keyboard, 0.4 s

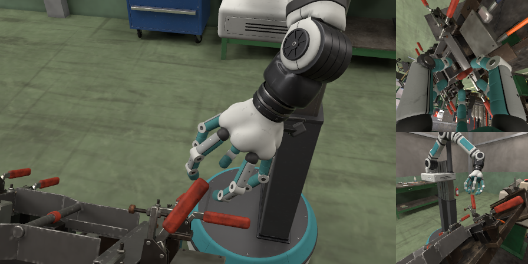R 31 447 410, -48 87 -4, -43 -27 -86, 69, tips 0 -44 147, 39 -13 147, 25 33 147, -25 33 147, -39 -13 147. Camera 1603, 0 66 75, 100 0 0

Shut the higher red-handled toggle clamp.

> a10 f13 s4 x1 thumb 0 4 0 index 5 -2 1 middle 3 5 1 ring -3 4 1 little -5 -2 1
